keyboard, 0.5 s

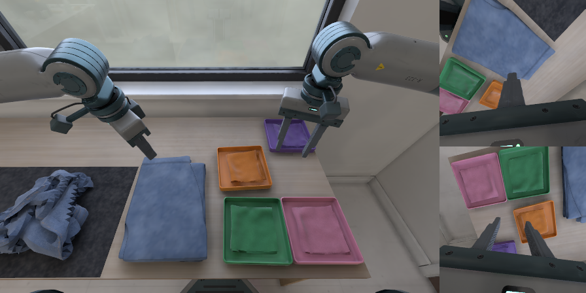R 200 385 328, 0 100 0, -94 0 33, 60. L -192 393 316, 12 98 13, -72 0 69, 0. Base. Head 0 49. Camera 652, 0 75 66, 100 0 0

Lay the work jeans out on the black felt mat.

R> d2 f1 L> d2 B -4 21 0.0
